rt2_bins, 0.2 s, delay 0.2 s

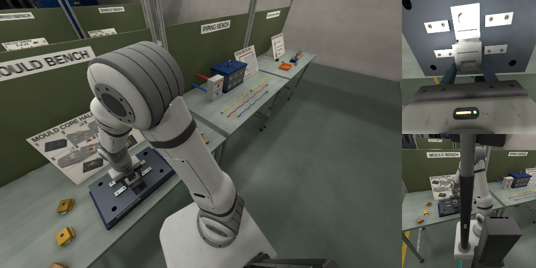R 380 257 114, -3 5 -100, 30 -95 -6, 58. Base. Head -29 47. Camera -6 112 714, 60 -33 -73, -48 -88 0

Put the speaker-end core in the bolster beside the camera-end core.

0 128 127 120 129 125 128 144 128 128 128 128 128
